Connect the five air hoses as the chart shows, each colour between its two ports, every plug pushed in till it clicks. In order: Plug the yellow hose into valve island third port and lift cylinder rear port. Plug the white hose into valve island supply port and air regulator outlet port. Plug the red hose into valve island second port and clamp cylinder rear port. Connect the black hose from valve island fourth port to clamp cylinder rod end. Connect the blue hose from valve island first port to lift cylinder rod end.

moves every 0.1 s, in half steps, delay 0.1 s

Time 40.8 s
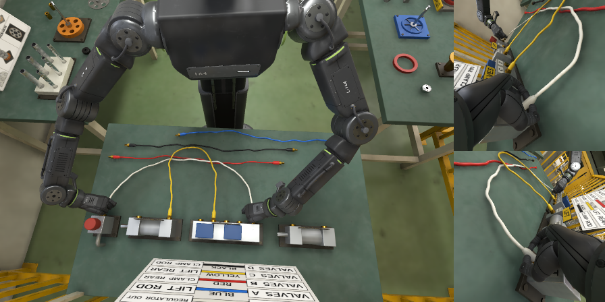C570 R385729277499598482600500494003t515528590i516549592m505538553r492536547l482535543e389652344 L524730270500598479600500500004t516473591i516451590m505462553r491464547l481464543e590651325

L501498506
L500498513
L497502516
L493508515
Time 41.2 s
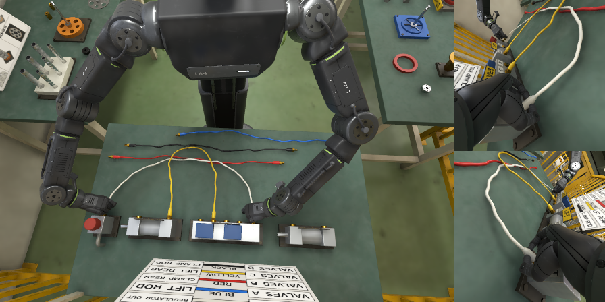C570 R385729277499598482600500494003t515528590i516549592m505538553r492536547l482535543e389652344 L524730270500598479600500500003t516473591i516451590m505462553r491464547l481464543e591651326

L493506505
L495504496
L499500489
L500500487
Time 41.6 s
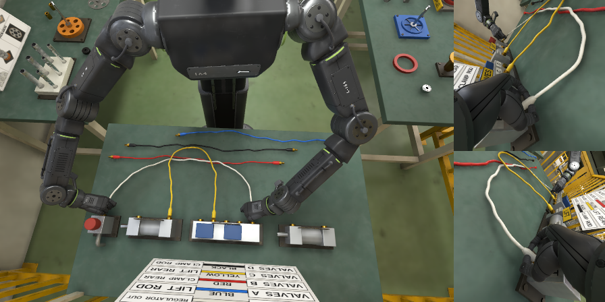C570 R385729277499598482600500494003t515528590i516549592m505538553r492536547l482535543e389652344 L523731271500598479600500500003t515473591i516451590m505462553r491464547l481464543e590652326

L500498490
hold
hold
hold
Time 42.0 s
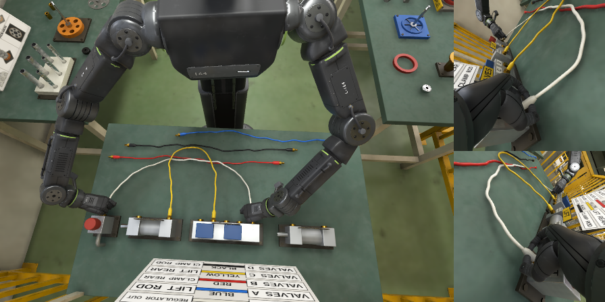C570 R385729277499598482600500494003t515528590i516549592m505538553r492536547l482535543e389652344 L522731270500598479600500500003t516473591i516451590m505462553r491464547l481464543e589652325

L502498507
L503496515
L510492516
L514488514
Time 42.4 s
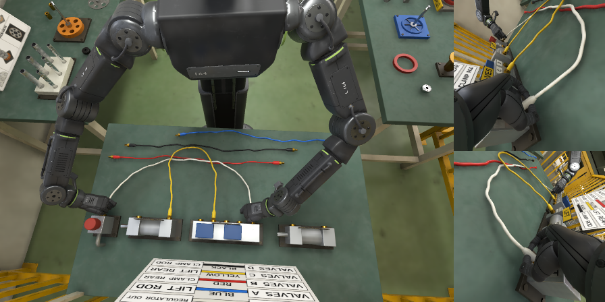C570 R385729277499598482600500494003t515528590i516549592m505538553r492536547l482535543e389652344 L522731271500598479600500500003t515473591i516451590m505462553r491464547l481464543e590652326

L513488503502500501500
L509492495
L504496488
L501498486
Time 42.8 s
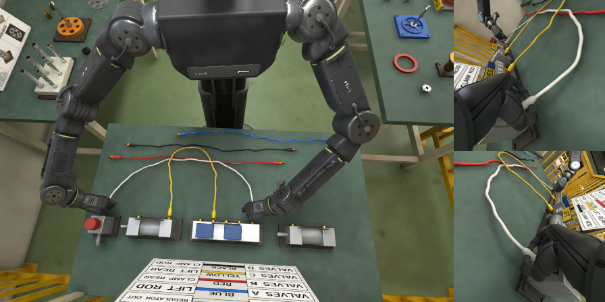C570 R385729277499598482600500494003t515528590i516549592m505538553r492536547l482535543e389652344 L524729271500598479600500500003t515473591i516451590m505462553r491464547l481464543e591651326

L500498490
hold
hold
hold
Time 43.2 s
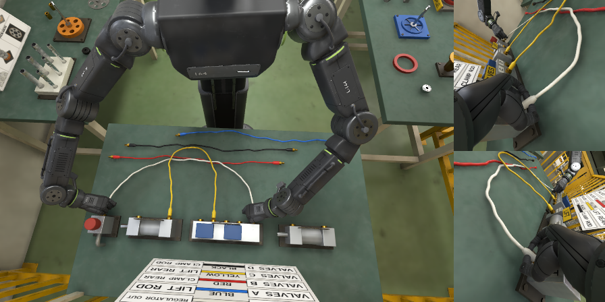C570 R385729277499598482600500494003t515528590i516549592m505538553r492536547l482535543e389652344 L524729270500598480600500500003t516473591i516451590m505462553r491464547l481464543e590652326

L502496504
L502498514
L497502516501500498500
L494508513503500500500
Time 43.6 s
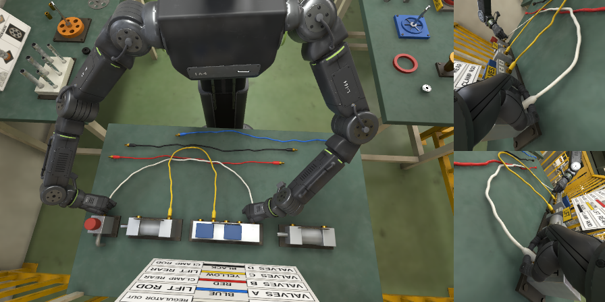C570 R385729277499598482600500494003t515528590i516549592m505538553r492536547l482535543e389652344 L524729271500598479600500500003t515473591i516451590m505462553r491464547l481464543e591651326

L495506503
L495504496
L498502490
L498500490t501492495i501505499
